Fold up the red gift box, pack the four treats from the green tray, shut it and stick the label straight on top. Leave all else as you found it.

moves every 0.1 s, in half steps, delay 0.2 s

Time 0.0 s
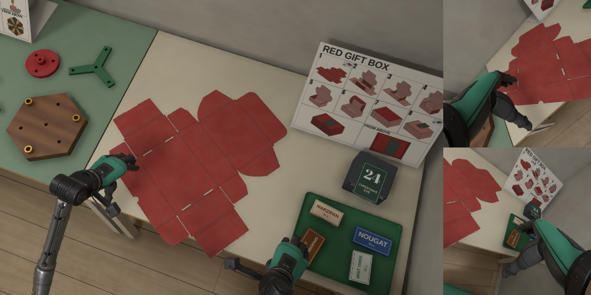C566 R542755288500600499554501584096t515488623i521606624m504606625r487607622l472604602e598729221 L441767341500600500446500416096t515512623i521394624m504394625r487393622l472396602e400763256

hold
B501503501
B505511505
B510523510
B514534516
B518544520
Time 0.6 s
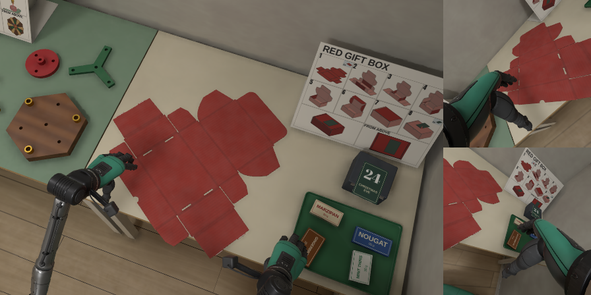C566 R538755292499600500553501585096t515488623i521606624m504606625r487607622l472604602e595729227 L437766343500600501448501415096t515512623i521394624m504394625r487393622l472396602e397763259

B521552524
B524558526
B525562528
B526564529
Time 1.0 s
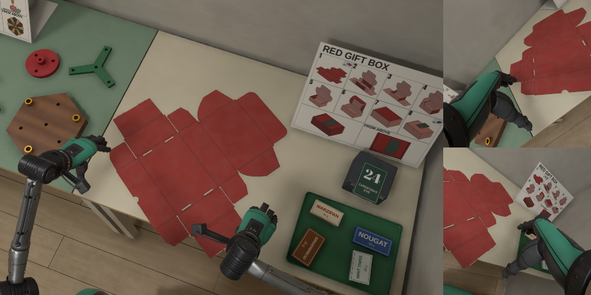C566 R518755313499600499547501588096t515488623i521606624m504606625r487607622l472604602e579729251 L414767358500600500453500412096t515512623i521394624m504394625r487393622l472396602e380763270

B525564529
B524560527
B522555524
L503496496 B519547521
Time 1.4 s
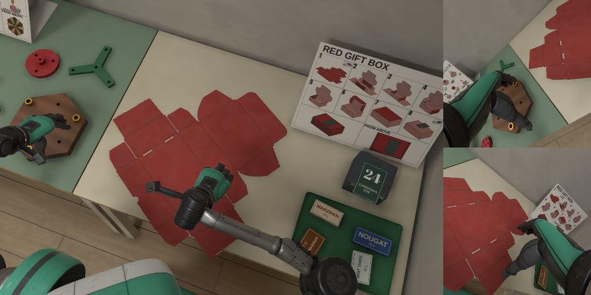C566 R492756338500600499540501592096t515488623i521606624m504606625r487607622l472604602e558729280 L384767374500600500460500408096t515512623i521394624m504394625r487393622l472396602e358763284

B515538517
B511527512
B507515507
hold
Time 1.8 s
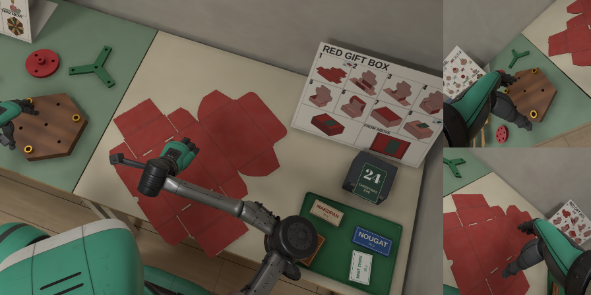C566 R474756352500600499535501594096t515488623i521606624m504606625r487607622l472604602e543729298 L365767382501600500465500406096t515512623i521394624m504394625r487393622l472396602e343763291

hold
hold
hold
hold
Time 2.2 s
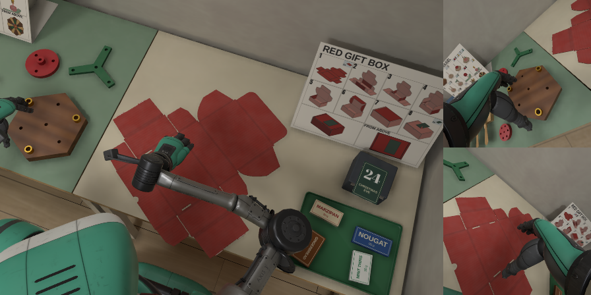C566 R474755353500600499535501594096t515488623i521606624m504606625r487607622l472604602e542729299 L364766382500600500465500406096t515512623i521394624m504394625r487393622l472396602e342763292

hold
hold
hold
R500506500e506490501 L500504500
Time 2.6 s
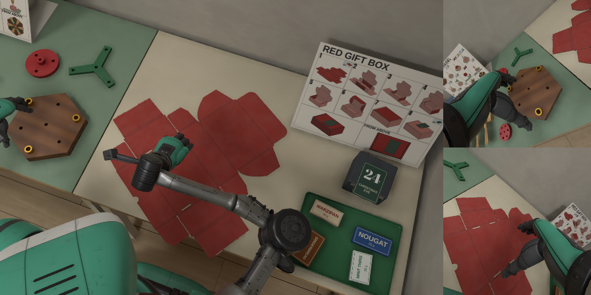C566 R473755353500600499535501594096t515488623i521606624m504606625r487607622l472604602e542729299 L364767383500600500465500406096t515512623i521394624m504394625r487393622l472396602e342763292

R500522502e513482506 L500522500e504522503
R500540502498500500500e516486511 L500542500498500500500e507544505
R502550500e516500515 L502552502e509556506
R502548500e512506514 L502548502e507554505
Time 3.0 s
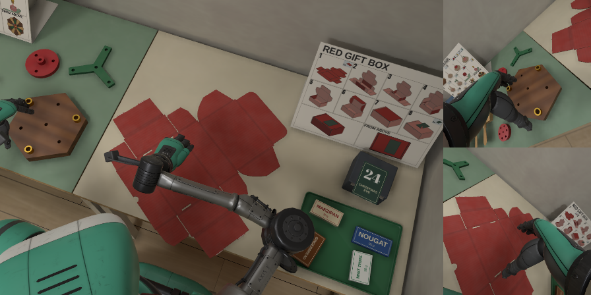C566 R473760353500600499535501594096t515488623i521606624m504606625r487607622l472604602e544726300 L364771382500600500466500406096t515512623i521394624m504394625r487393622l472396602e343768291

R500538500e510508514 L500538500e505550505
R498520498502500500500e506500513 L498520498502500500500e505540509
Re503490507 L498504498
hold
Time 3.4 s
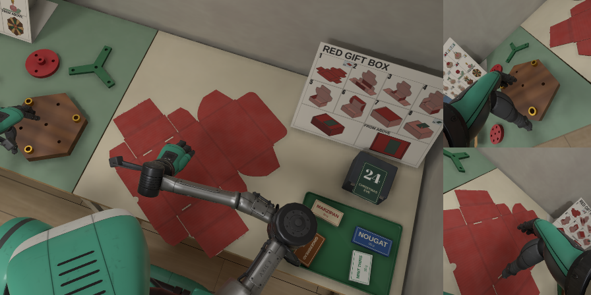C566 R473768353500600499535501594096t515488623i521606624m504606625r487607622l472604602e546728303 L364780383500600500466500406096t515512623i521394624m504394625r487393622l472396602e344778293

R500496498 L500496498
hold
hold
hold
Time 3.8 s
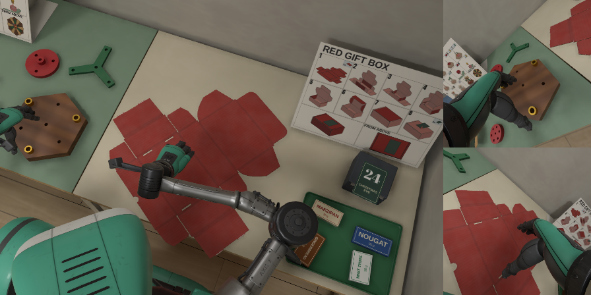C566 R473768353500600499535501594096t515488623i521606624m504606625r487607622l472604602e546726303 L364779382500600500465500406096t515512623i521394624m504394625r487393622l472396602e344778293

R498502498498500502500
R495506493495502507500
R492510490492504513500e507506495
R486514485487504518500e509508494
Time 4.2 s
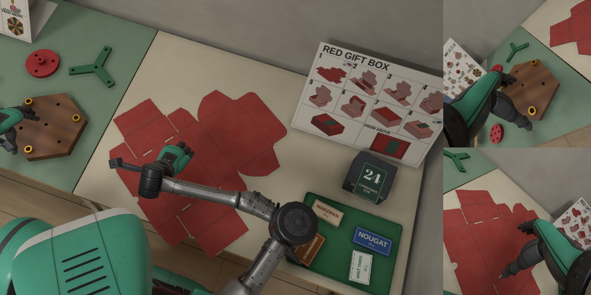C566 R473768352498600497535503594096t515488623i521606624m504606625r487607622l472604602e547727303 L364779383500600500465500406096t515512623i521394624m504394625r487393622l472396602e344778293

R481516478481506525500e510512492
R476518473476508532500e512518488
R471518468473510538500e515522486
R466514464468514543500e517524485
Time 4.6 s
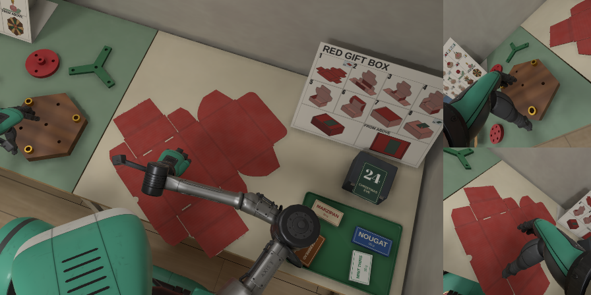C566 R469772348481597486537521591096t515488623i521606624m504606625r487607622l472604602e549729301 L364779383500600500465500406096t515512623i521394624m504394625r487393622l472396602e344778293

R463508459463518548500e518528481
R459496458458522552500e520528477
R455486457455524557500e521532473
R454474459450530562500e524534470
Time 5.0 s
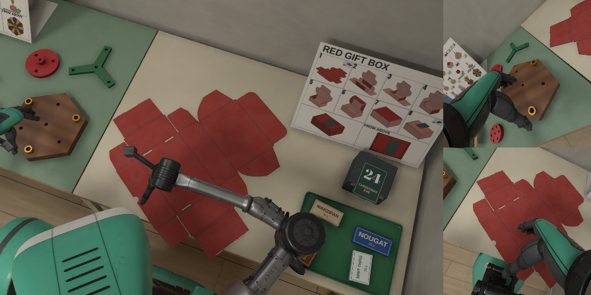C566 R460773339448579468535554577096t515488623i521606624m504606625r487607622l472604602e552734298 L364779383500600500465500406096t515512623i521394624m504394625r487393622l472396602e344778293

R459458466444534565500e524536466
R463442477439538568500e523536463
R473428491435544572500e523536459
R485416505428548573500e524536456
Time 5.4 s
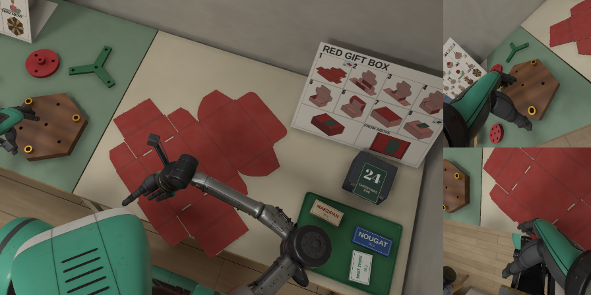C566 R450764332414534463516589543096t515488623i521606624m504606625r487607622l472604602e556741291 L364779383500600500465500406096t515512623i521394624m504394625r487393622l472396602e344778293

R502408523422550574500e522534453
R521402542418550575500e521532451
R536406559413552576500e517532452
R542410572407550577500e511532459
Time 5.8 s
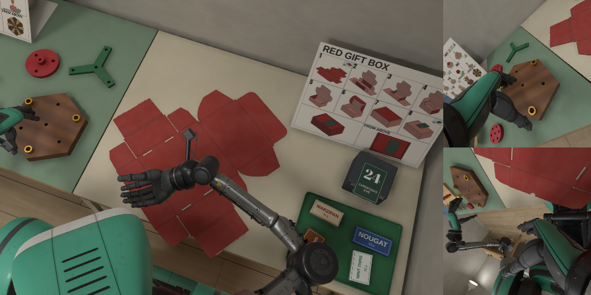C566 R448744337404473495473596493096t515488623i521606624m504606625r487607622l472604602e561748282 L364779383500600500465500406096t515512623i521394624m504394625r487393622l472396602e344778293

R540420582401546580500e503530474
R531434589390540580500e492532490
R519460591380532582500e481536507
R505488586374524581500e473538518
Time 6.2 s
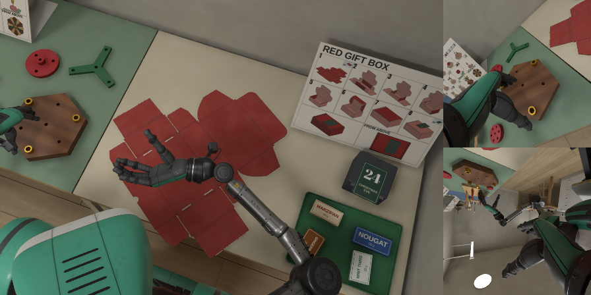C566 R457726355436446555423547457096t515488623i521606624m504606625r487607622l472604602e562753277 L364779383500600500465500406096t515512623i521394624m504394625r487393622l472396602e344778293

R490522578371518577500e467538525
R475546563370512570500
R457566539374508561500
R443578514380504550500
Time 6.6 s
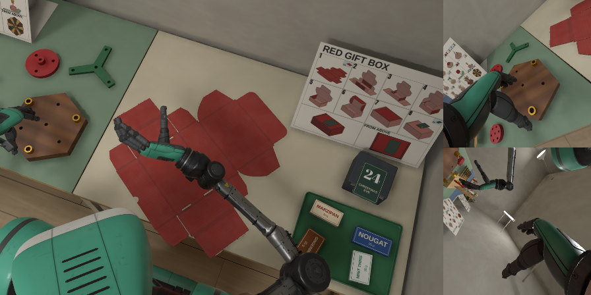C566 R456731374467500595417453471096t515488623i521606624m504606625r487607622l472604602e556760282 L364779383500600500465500406096t515512623i521394624m504394625r487393622l472396602e344778293

R440582494386504539500e456530529
R452582481396506528500e459530523
R478576478410510515500e467526514
R511572484424516503500e479520504
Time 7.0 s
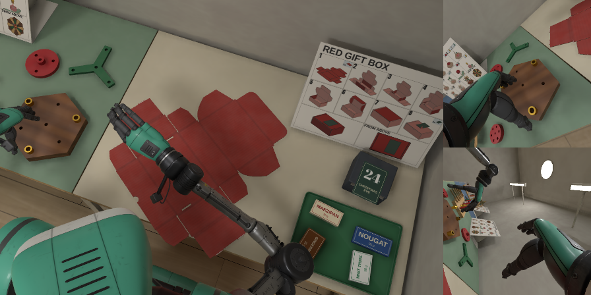C566 R446748373464553576431429517096t515488623i521606624m504606625r487607622l472604602e548765288 L364779383500600500465500406096t515512623i521394624m504394625r487393622l472396602e344778293

R542562491438520493500e489516494
R568558496448524487500e496516487
R582554494454524484500e501514484
R587550491458522483500e503514482
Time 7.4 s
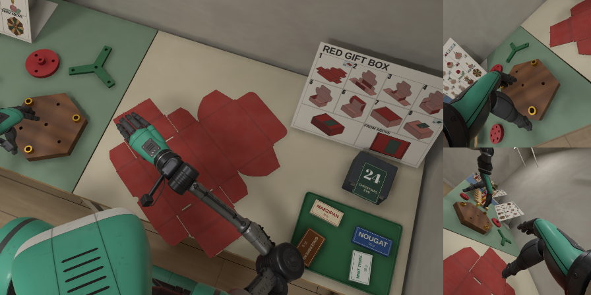C566 R456764370476586545436451559096t515488623i521606624m504606625r487607622l472604602e545769287 L364779383500600500465500406096t515512623i521394624m504394625r487393622l472396602e344778293

R584544486462518483500e505512483
R576538481464514484500e505508485
R569534476468512484500e504508487
R561526474472510487500e502506488
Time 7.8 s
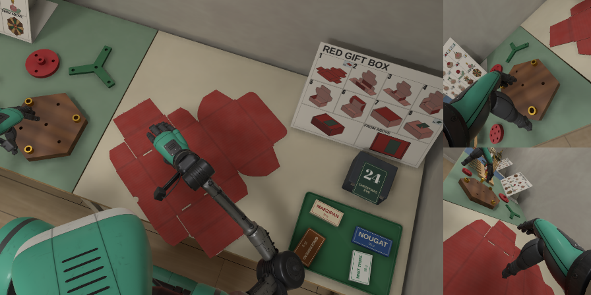C566 R471773366488596525440473575096t515488623i521606624m504606625r487607622l472604602e546772283 L364779383500600500465500406096t515512623i521394624m504394625r487393622l472396602e344778293

R553522475475508490500e502506490
R542516479479506490500e501504492
R534514482483506493500e501504494
R523508486489504494500e503502496
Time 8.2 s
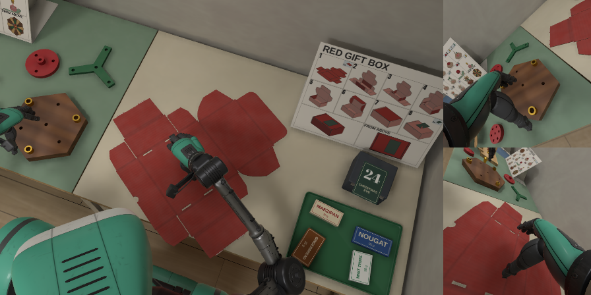C566 R482778360496600508443491582096t515488623i521606624m504606625r487607622l472604602e546774280 L364779383500600500465500406096t515512623i521394624m504394625r487393622l472396602e344778293

R516506489492502497500e503500496
hold
R502500498498500500500
hold
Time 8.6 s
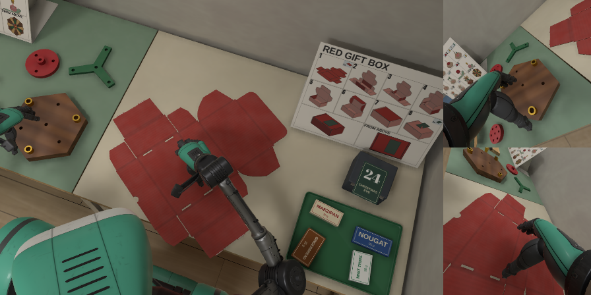C566 R486779358499600502445497583096t515488623i521606624m504606625r487607622l472604602e547774279 L364779383500600500465500406096t515512623i521394624m504394625r487393622l472396602e344778293

R500500500
hold
Lm500501500
Li498500500m500515500r500508501l500501501
Li496500500m500547485r500538496l502520507
Li495500500m501556465r502563471l505552499
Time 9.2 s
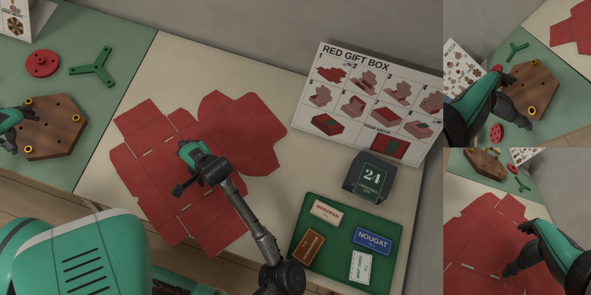C566 R486780358499600502444498583096t515488623i521606624m504606625r487607622l472604602e547774279 L364779383500600500465500406096t515512623i521394624m504397625r487395622l472396602e344778293

Lm502543453r502555450l507563472
Li498500500m502519463r502529451l505543452
Lr501506472
Ll500500481
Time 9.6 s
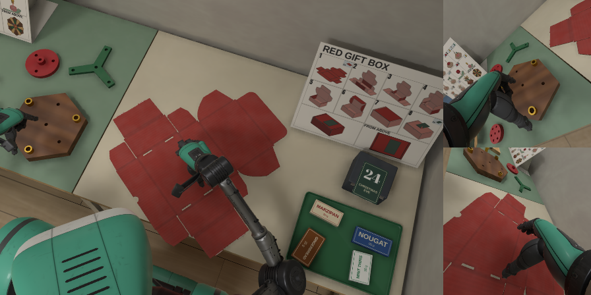C566 R486780358499600502444498583096t515488623i521606624m504606625r487607622l472604602e547774279 L364779383500600500466500406072t515512623i516396624m506455580r489460577l479461580e344778293

Lr501499497
R500516500 L525498496502500500500t500495501i499505501r500499498l501500498
R498548500500500498500 L569496488504498501500t500489501i499511501
R500572500 L603496480504496501500t500488501i500511501
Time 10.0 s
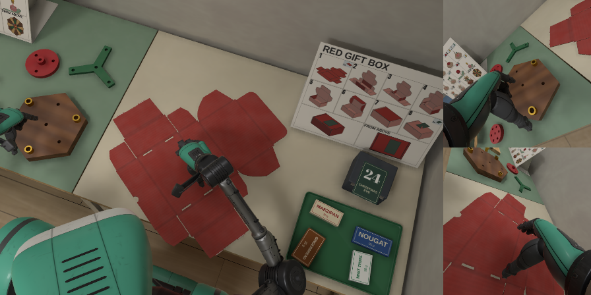C566 R486780358499600502444498583096t515488623i521606624m504606625r487607622l472604602e547774279 L366779382500600500465500406070t515511623i515396624m506457575r490460567l478461561e344779293

R500576500500500498500 L616496478504494501500t500489499i500512496
R500566500500502498500 L606498484504496501500t500490494i500513488
R498554500 L586498495504498501500t500488487i501514483
R498544500 L568500504502498500500t500488484i501511487
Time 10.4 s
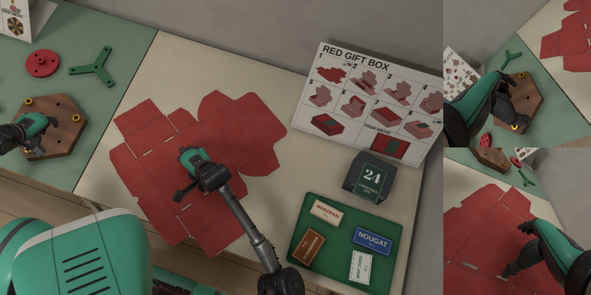C566 R486795358500600502445499583096t515488623i521606624m504606625r487607622l472604602e546778274 L387779379499600503469503405046t515496623i515414621m506457575r490460566l479461560e346779295

R500534500 L564500507502498500500t501490487i501503493
R502524498 L572498492502498500500i500503498
L589496467504496499500t500499498i500500499
R500510498 L578498461t500496499i501506499m500500498r500500498l500500498
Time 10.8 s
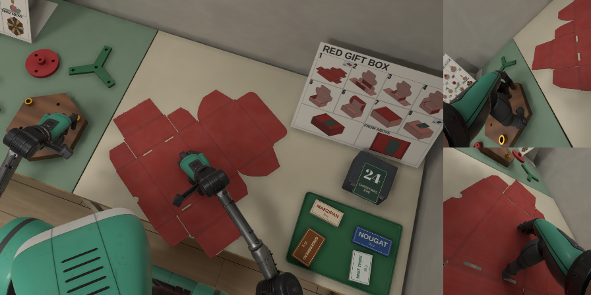C566 R486801358500600503445498584096t515487623i521606624m504606625r487607622l472604602e546780271 L401778379498600505470504405028t516483607i516423608m506457575r490460566l479461560e346777303

L543500477502498500500t500499500i500501500m500500499r500500499l500500499
Lt500496499i500503499m500500498r500500499l500500498
Lt500501500i500498500m500500501r500500501l500500501
hold
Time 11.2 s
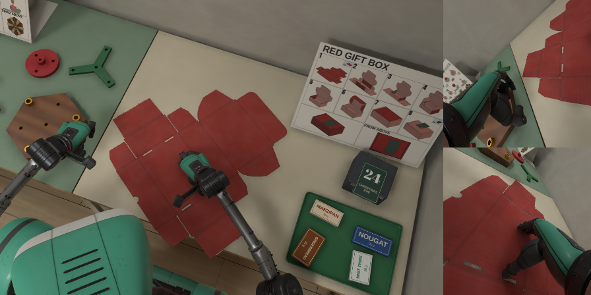C566 R486801358500600503445498584096t515487623i521606624m504606625r487607622l472604602e546780271 L412778373497600507472506404023t516480606i517427607m506457573r490460565l479461559e347777306

Li500498501
hold
Rt500501500
L502500502
Rm500501501
Rt501502501
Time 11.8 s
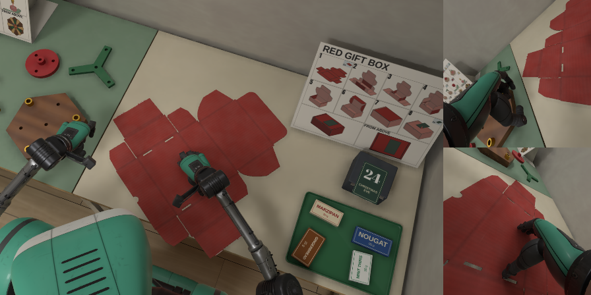C566 R486801358500600503445498584096t515487623i521606624m504606625r487607622l472604602e546780271 L411778374498600506472506404026t516481606i517425608m506457574r490460566l478461560e347777306

hold
hold
R511510506498488500500 L524506512502500500500
R520510514498478500500 L551512523502498500500
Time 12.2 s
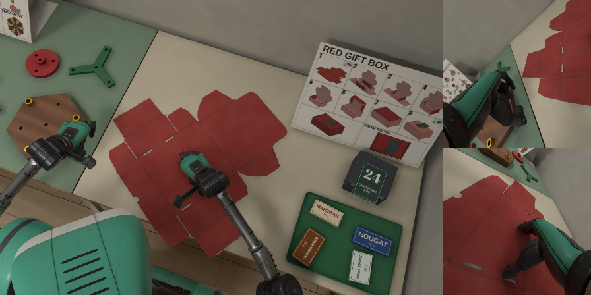C566 R486801358500600503445498584096t515487623i521606624m504606625r487607622l472604602e546780271 L412778374498600506472506404026t516481606i517425608m506457574r490460566l478461560e347777306

R525510519498472500500 L566514530504498501500
R527510521498470500500t495502500 L568516526504496501500
R527510519498470500500m498499501 L579520504506496501500
R527510519498470500500t493503501 L589526479506494501500
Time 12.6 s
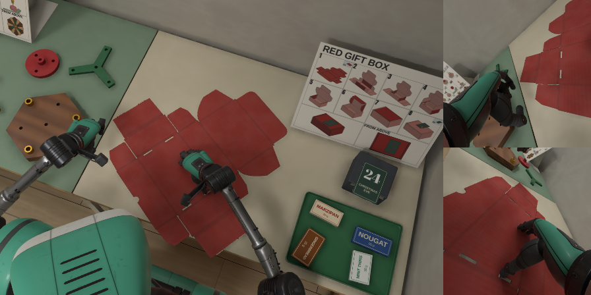C566 R488801360500600503433498575096t520487623i521606624m505608625r487607622l472604602e547777273 L421780378497600508473507404026t516481606i517425608m506457574r490460566l478461560e353777316

R527510519500470500500t493503501m498497501 L594530460508494501500
R527508521500470498500t493502500 L594530450508494501500
R525508519498470498500m500496500 L588530438506496503500
R523510518498470500500t494503500m500496500 L579530431
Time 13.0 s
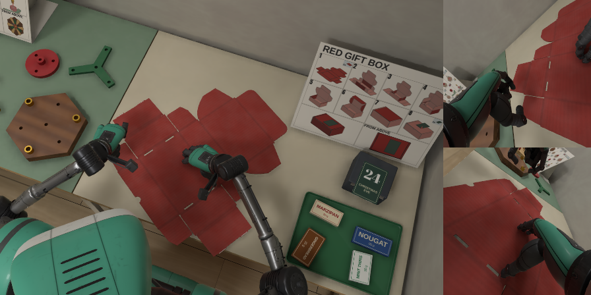C566 R493801364499600503420498559096t517487623i521606624m503609625r487607622l472604602e548775277 L439786373495599513477511403026t516481606i517425608m506457574r490460566l478461560e366783321

R522508516498472500500 L562526434502500500500
R518508513498478498500m499494501 L545522443
R510508510500486500500m500495501 L535518451
R505508505500494500500m500494501 L533516451
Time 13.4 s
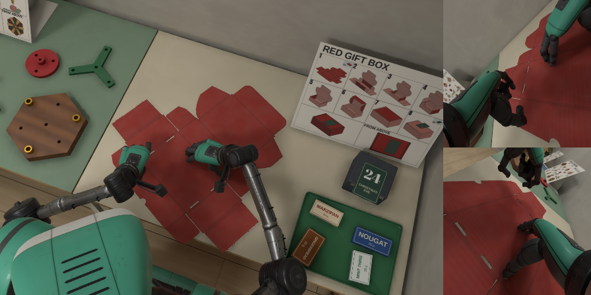C566 R497802367499600502409498542096t513489623i521606624m503608625r487607622l472604602e547772282 L453791360494599516478514403026t516481606i517425608m506457574r490460566l478461560e377789320

Rt497501500 L532516443
Rm500495501 L530516434
Rm500495502 L527518430
Rt496502500 L524516435e528520468
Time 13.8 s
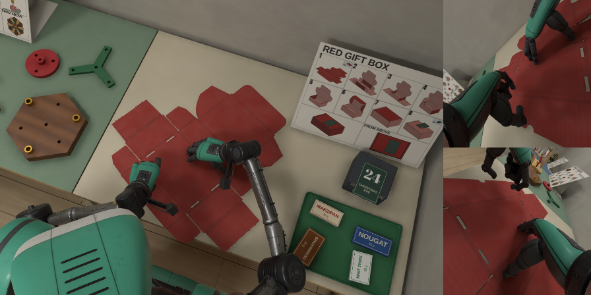C566 R498801368499600503408498539096t513488623i521606624m504607625r487607622l472604602e546772283 L460795349494599516478514403026t516481606i517425608m506457574r490460566l478461560e383792317

Rt497502501 L516510458e521516471
Rt498502500
Rt499502500 L500500500
Rt500502500m500494501 L500500502
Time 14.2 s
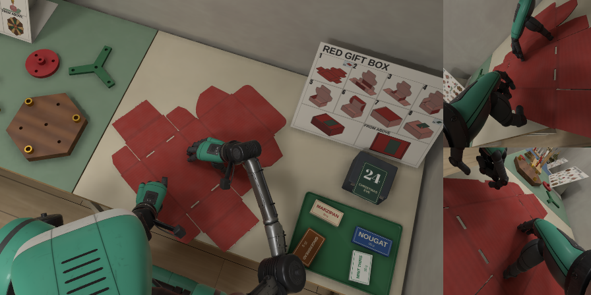C566 R498801368499600503408498539096t512488623i521606624m504607625r487607622l472604602e546772283 L464797337494599516478514403026t516481606i517425608m506457574r490460566l478461560e387795313

hold
Rt500503501
Rt501503501
Rt501504501
Rt501505501m499494501
Rt502505501
hold
Rt501503500
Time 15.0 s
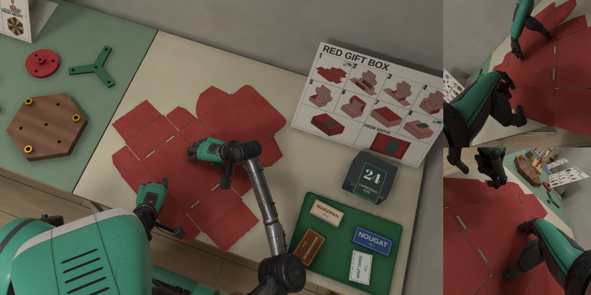C566 R498801368499600503408498539096t514489623i521606624m504606625r487607622l472604602e546772283 L464797338494599515478514403026t516481606i517425608m506457574r490460566l478461560e387795313

Rt502503500
hold
hold
hold
hold
Rt502503501
hold
hold
Rt503504501
hold
Rm500496501
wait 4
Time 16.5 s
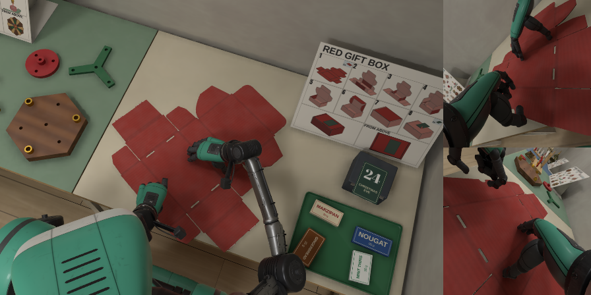C566 R498801368499600503408498538096t515489623i521606624m504606626r487607622l472604602e546772283 L464797338494599515478514403026t516481606i517425608m506457574r490460566l478461560e387795313

hold
hold
hold
Rt503503501m499496501
hold
hold
Rm499497501
hold
hold
Rt504503501
hold
hold
hold
hold
Rm500498501
hold
R500510498m499498500
Rm499498500
hold
hold
hold
Rm499498501
hold
hold
hold
Rm499499501
hold
hold
hold
hold
Rm499499500
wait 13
Rt504503501
hold
hold
hold
hold
hold
hold
hold
Rm500500501
hold
hold
hold
hold
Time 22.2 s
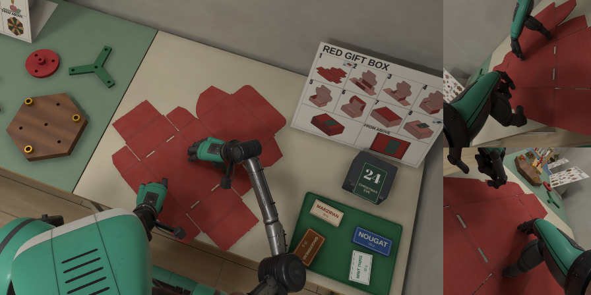C566 R498801368499600503408498538096t516490623i521606624m504606625r487607622l472604602e546772283 L464797338494599515478514403026t516481606i517425608m506457574r490460566l478461560e387795313

Rm499499500
hold
Rt503502501
hold
Rm499500500
Rt503502500
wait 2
Rt504502501
Rt503503501
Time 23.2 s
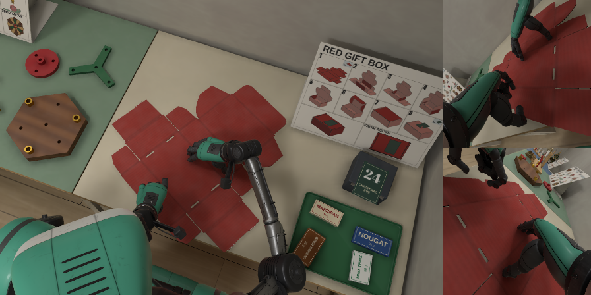C566 R498801368500600503408499538096t515490623i521606624m504607625r487607622l472604602e546771283 L464797338494599515478514403026t516481606i517425608m506457574r490460566l478461560e387795313

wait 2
R500508498t503503501 L485502526500514500500
L467502549500530500500
L457500561500538500500
L459500562500540500500
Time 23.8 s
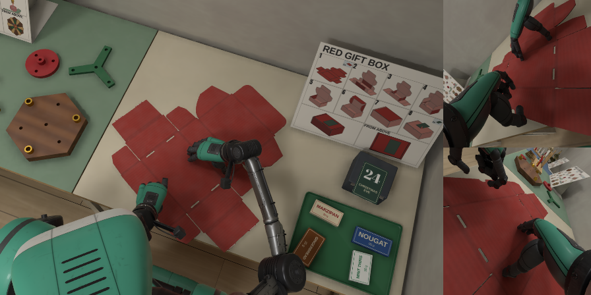C566 R498801368500600503408499538096t515491623i521606624m504607625r487607622l472604602e546771283 L462797341495599516472514405026t516481606i517425608m506457574r490460566l478461560e379793314

Rt503502500 L461500560500540500500
Rm500499501 L457500559500538500500
L457500559500538498500
Rt503502501 L457500561500540498500
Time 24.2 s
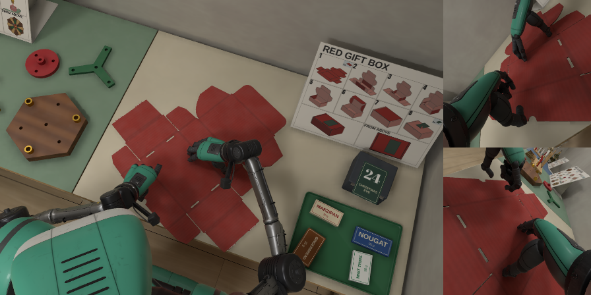C566 R498801368500600503408499538096t515490623i521606624m504607625r487607622l472604602e547771283 L454797353499599516447513416026t516481606i517425608m506457574r490460566l478461560e359782316

L459500562498540498500
L459500562498538500500
L459500562500538500500
L458500564500538498500
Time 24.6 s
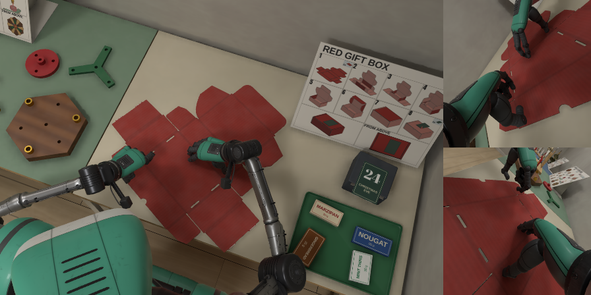C566 R498801368499600503408498538096t516490623i521606624m504606625r487607622l472604602e547772283 L445798365504599515426513434026t516481606i517425608m506457574r490460566l478461560e344767318

L458502564500538498500
Rt503501500 L459504562500534498500
L462510554500526500500
L468516545500520500500
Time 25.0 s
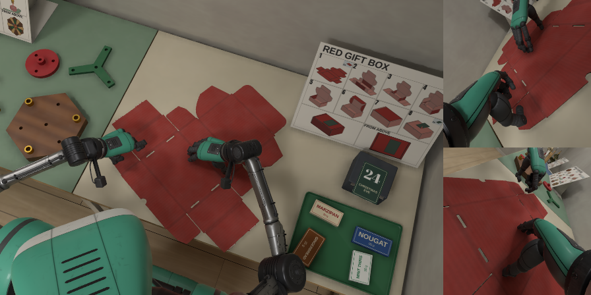C566 R498801368499600503408498538096t516490623i521606624m504606626r487607622l472604602e547772283 L437798378508599514411513456026t516481606i517425608m506457574r490460566l478461560e338755320

Rt503502500 L476522530
L484528520500506500500
Rt502502501 L493530507
L500528500500500500500
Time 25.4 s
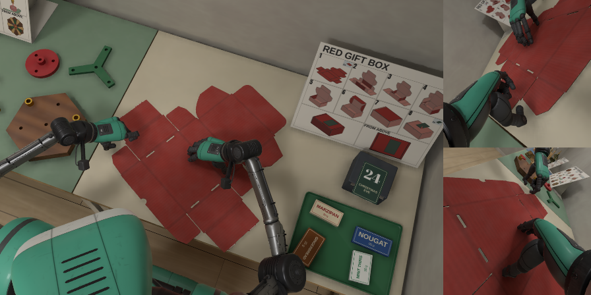C566 R498801368499600503408498538096t516490623i521606624m504607625r487607622l472604602e547772283 L431801386510599513406513467026t516481606i517425608m506457574r490460566l478461560e339756320

Rt502503501m499498500 L508516491
L513506484
R500508500t502502500 L510502479500496500500
R500508502 L504502476500494500500
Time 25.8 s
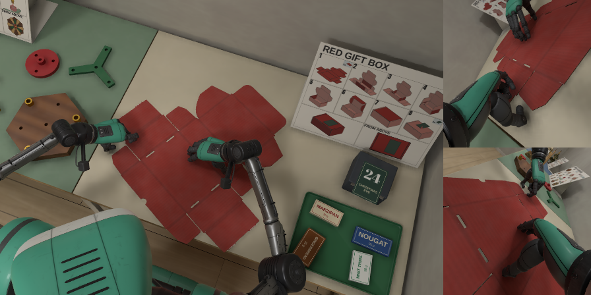C566 R498801368499600503408498538096t516490623i521606624m504606625r487607622l472604602e546772283 L431805385510599513406514468026t516481606i517425608m506457574r490460566l478461560e339757320

R501508504 L501500472500492500500
R501508504 L502500466498490500500
R501508504 L505500462498488500500t503500500
R501508504t499502501 L507500459500488500500
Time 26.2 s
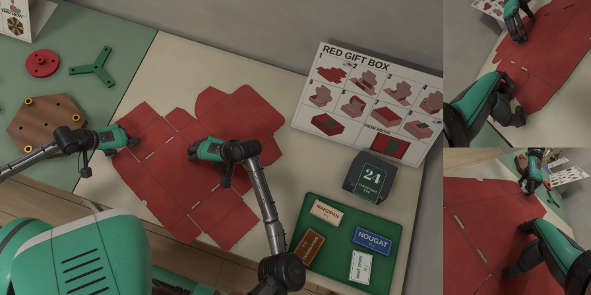C566 R498801369500600503408499539096t518490623i521606624m504606625r487607622l472604602e546771283 L432805380509599514408513464026t514482606i517425608m506457574r490460566l478461560e337754318

R501508504m500499501 L510500457500486500500
R503508507t499503501 L512502455500486500500t503500500
R503508507t499504501 L514502458500486500500
R503508507 L514502458500486500500
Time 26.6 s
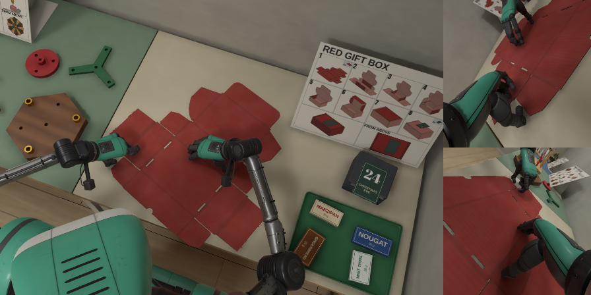C566 R499801370499600503408498539096t516488623i521606624m504606625r487607622l472604602e546771284 L433805372508599514412513455026t515482606i517425608m506457574r490460566l478461560e334751315

R501508504 L515500462498486500500t503500501
R501508504 L516500464498488500500e503516492
R501508504t500503500 L516500468500490500500
L515502474500492500500t504499500
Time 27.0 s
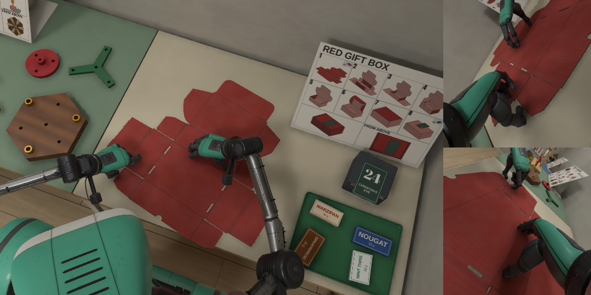C566 R499801371499600503408498539096t515489623i521606624m504607625r487607622l472604602e545771285 L435805364506599515416513448026t516482607i517425608m506457574r490460566l478461560e334753313

Rt501503500 L509502485
Rt501503501 L505502495
Rt502503501m500499500
hold
